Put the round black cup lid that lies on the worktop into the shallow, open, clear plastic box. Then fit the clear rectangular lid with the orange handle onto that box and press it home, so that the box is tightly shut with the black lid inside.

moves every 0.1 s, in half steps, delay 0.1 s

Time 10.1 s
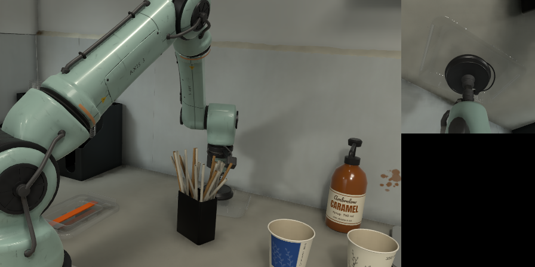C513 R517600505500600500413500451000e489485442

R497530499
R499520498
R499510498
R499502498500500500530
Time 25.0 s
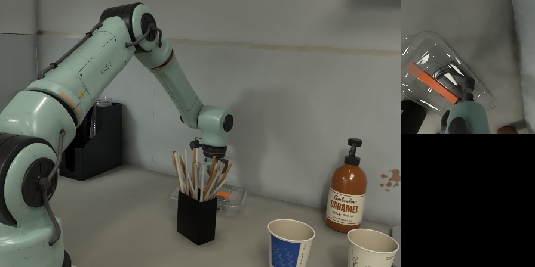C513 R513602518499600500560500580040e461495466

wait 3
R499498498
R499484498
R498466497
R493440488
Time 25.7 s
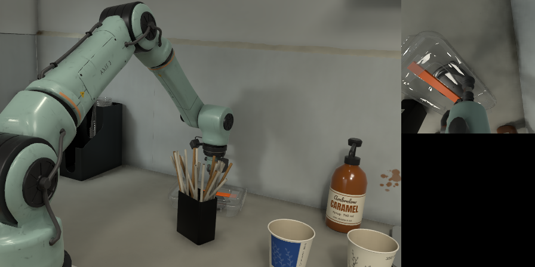C513 R513599518500600500560500580040e461493464

R488418479e485442462
R480414466
R474422455
R474440460
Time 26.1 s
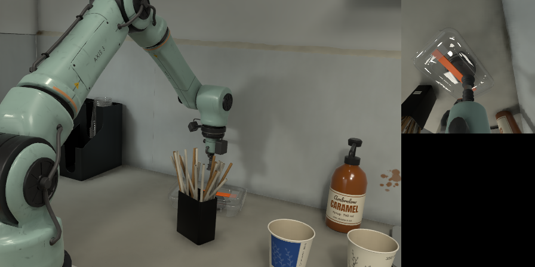C513 R510583512500600500560500580040e456479455

R481462472
R491480484
hold
hold
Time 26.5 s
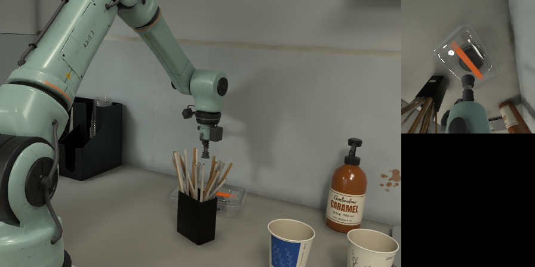C513 R507576507500600500560500580040e454474451

hold
hold
hold
hold
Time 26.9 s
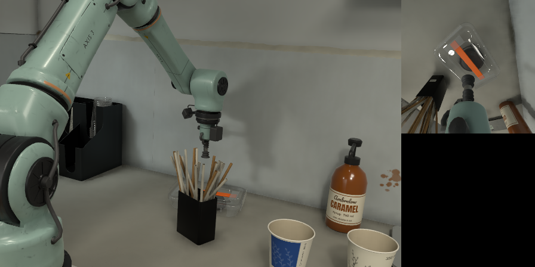C513 R507576507500600500560501580040e454474451

hold
hold
hold
hold
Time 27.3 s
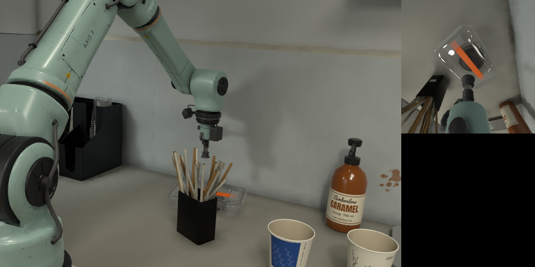C513 R507576507500600500560501580040e454474451

done
